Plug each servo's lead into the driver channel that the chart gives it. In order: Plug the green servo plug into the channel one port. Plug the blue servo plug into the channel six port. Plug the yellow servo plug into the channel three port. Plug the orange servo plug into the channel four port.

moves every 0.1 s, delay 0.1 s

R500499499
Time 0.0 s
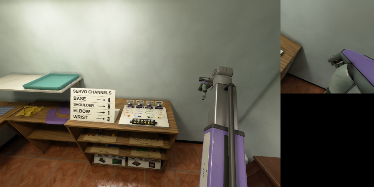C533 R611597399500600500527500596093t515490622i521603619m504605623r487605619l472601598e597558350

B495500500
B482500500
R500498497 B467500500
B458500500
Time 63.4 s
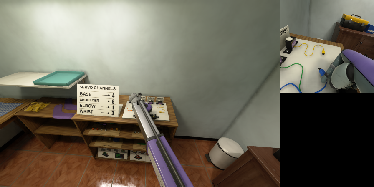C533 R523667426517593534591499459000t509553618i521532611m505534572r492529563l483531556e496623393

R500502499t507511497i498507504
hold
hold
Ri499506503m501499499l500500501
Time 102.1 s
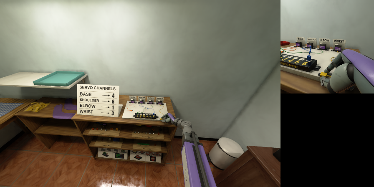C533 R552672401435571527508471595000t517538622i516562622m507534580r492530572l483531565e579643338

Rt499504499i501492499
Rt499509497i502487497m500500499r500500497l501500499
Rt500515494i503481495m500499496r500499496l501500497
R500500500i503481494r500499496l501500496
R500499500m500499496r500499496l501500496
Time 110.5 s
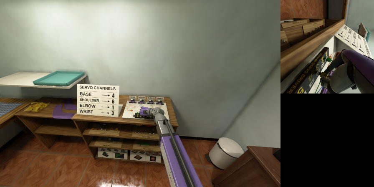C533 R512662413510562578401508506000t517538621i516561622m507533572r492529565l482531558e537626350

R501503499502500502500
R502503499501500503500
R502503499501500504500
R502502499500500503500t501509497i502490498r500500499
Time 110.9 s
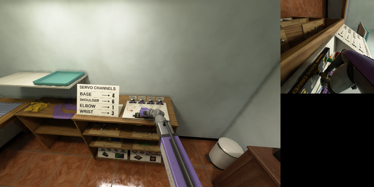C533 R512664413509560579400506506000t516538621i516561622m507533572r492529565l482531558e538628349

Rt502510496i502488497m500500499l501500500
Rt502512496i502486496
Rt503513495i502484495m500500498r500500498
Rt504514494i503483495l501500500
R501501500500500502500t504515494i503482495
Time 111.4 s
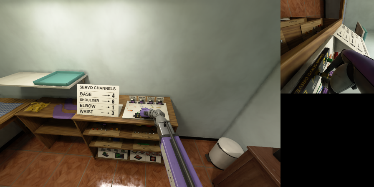C533 R512664413507561579400504506000t515539621i516562622m507533571r492529564l482531557e539629349

R501501500500500505500
R502501500501500508500
R502502500501500509500
R502502500501500508500
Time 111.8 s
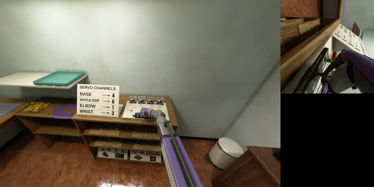C533 R512664413504560580400498506000t515539621i516560622m507533570r492529564l483531557e540630349

hold
Rt505517493i502485496
hold
hold
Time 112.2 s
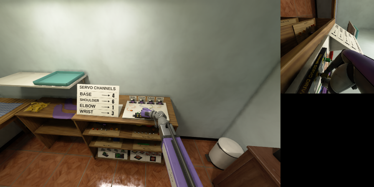C533 R512664413500560580401491506000t515538621i516560622m507533570r492529564l483531557e542632349

Rt506524488i504476492m500500501
Rt507529484i506471488
Rt507530483m501500500
Rm500500499
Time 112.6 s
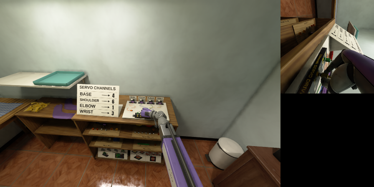C533 R512664413500560580401491506000t515539621i516560622m507533571r492529564l483531557e542632349

hold
hold
R500501500
R500503500
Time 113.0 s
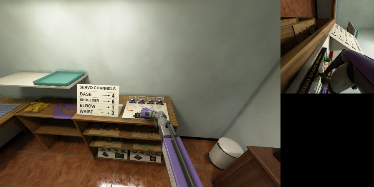C533 R512664413500560580401491506000t515539621i516560622m507533570r492529564l483531557e542632349

R500505500
R500506500
R500507500
R500506500
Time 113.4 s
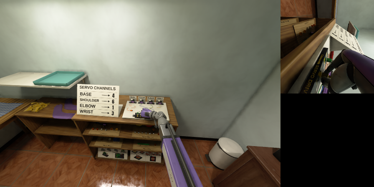C533 R512666413500560580401491506000t514539621i516560622m507533570r492529564l483531557e542633349

R500506500
hold
Rt510528484
hold
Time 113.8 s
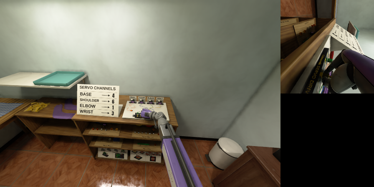C533 R511666413500560580401491507000t512540620i516561622m507533570r492529564l483531557e542634349

hold
R499500501498500490500
R498496501498500482500
R498495501498500483500t511528484i506470487
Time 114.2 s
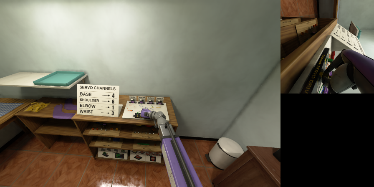C533 R511666413504560580400498507000t514540621i516561622m507533570r492529564l483531557e541633349

hold
R501499500
R501501499t505527486i505474490l501500500
Rt504520491i503482494
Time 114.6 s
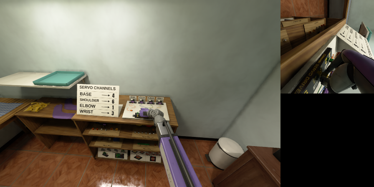C533 R509663418511560579401509507000t518539621i516560622m507533570r492529564l483531557e534626353

Rt504521490i503480493
Rt505524488i504476491
Rt505527486i505473490
Rt506529484i506470488
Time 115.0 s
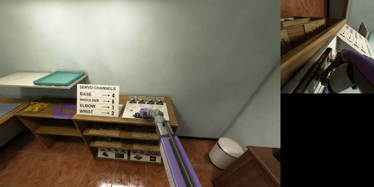C533 R511665413511560579401509507000t517539621i517560622m507533570r492529564l483530557e537629349

R501499499i505470487
Rt506530483i506472488
hold
hold
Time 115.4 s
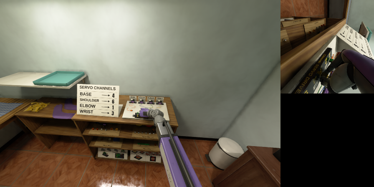C533 R511665413511560579401509507000t518539621i516560622m507533570r492529564l483530557e537629349

hold
hold
hold
Rt505529484i506470488
Rt503521490i504479493
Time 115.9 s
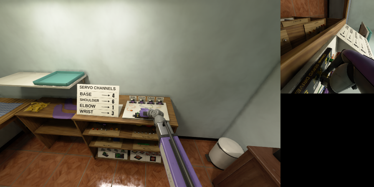C533 R511665413511561579401509506000t518539621i516560622m507533570r492529564l483530557e537629349

Rt501506498i501494499r500500499l501500500
R501500499t500500499i499500500r500500501l500500501
R501501499t499500500i497501500r499500500l500500501
Rt500500499r499500500l500501500
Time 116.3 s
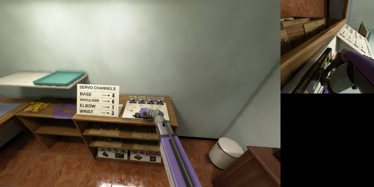C533 R511665413511561579401509507000t518537621i517562622m507533570r492529564l482530557e537629349

Rt501500500i500501500r500500499l500500499
Rt501497499i499503500l501500500
Rt501496500i499504501
Rt500497500i499503500
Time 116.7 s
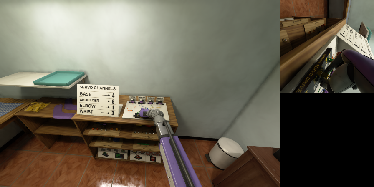C533 R511665413511561579401509507000t518535621i516564622m507533570r492529564l482531557e537629349

Rt499496500i500501500m500501507r500499505l500501504
Rt498497501i500499500m500501506r499501510l500500505
Rt497498501m500502511l500501510
R500499499m500502506r499502508l500501507
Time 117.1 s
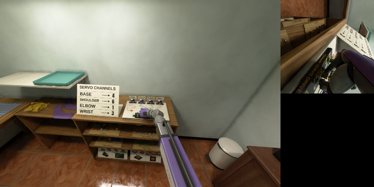C533 R511665413511561579401509507003t517531622i515565623m507533576r492529571l482531561e537629349

R499498499m499503505r500502505l500502507
Rm499502506r500501503l500501502
R500498500l500501502
Rm500500504r500500501l500500502
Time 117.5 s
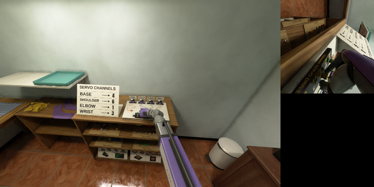C533 R511665413511561579401509507005t515531622i515565623m506536584r492531577l482532568e536629349

Rl500500503
Rl500500501
Rl500500501
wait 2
R500497497
R500495494
R499490490
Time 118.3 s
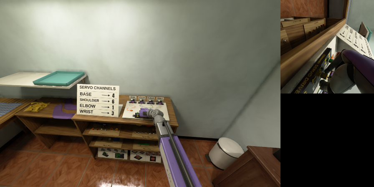C533 R511665413511561579401509507005t515531622i515565623m506536587r492531578l482532570e536629349

R498483486500501500500
R492477490499508501500
R484474498499518502500
R475478508498528504500
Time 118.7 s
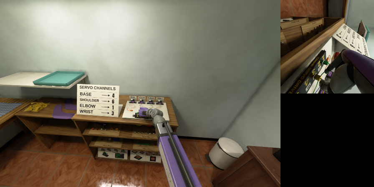C533 R509659409515561578401508512005t515531622i515565623m506536587r492531578l482532570e535624345

R470484514499535505500
R468491518499539506500
R467496520499542506500
R468500522499544507500
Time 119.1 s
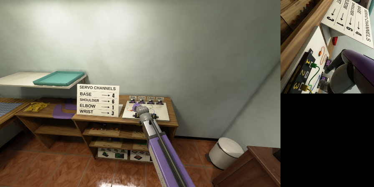C533 R499654415543565562416504554005t515531622i515565623m506536587r492531578l482532570e514619346

R468501523499544506500
R469502522499543506500
R470503522499543506500
R472507521499539505500
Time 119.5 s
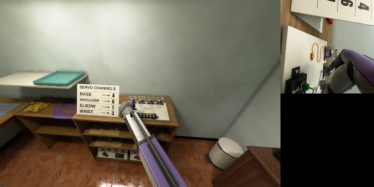C533 R488655422563572530457500590005t515531622i515565623m506536587r492531578l482532570e487618358

R475514519499531504500
R480519514499522502500
R485518509499513501500
R491513506499507501500
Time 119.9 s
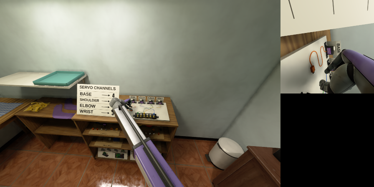C533 R477658432566575504494500600005t515531622i515565623m506536587r492531578l482532570e464618379

hold
R500501500500501500500
R501499499
hold
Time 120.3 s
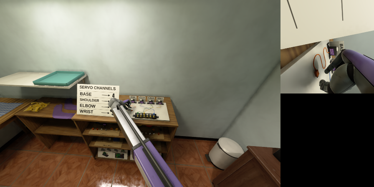C533 R476661433566575501498500600005t515531622i515565623m506536587r492531578l482532570e460621383

hold
R501502502
R501507504
R501512506
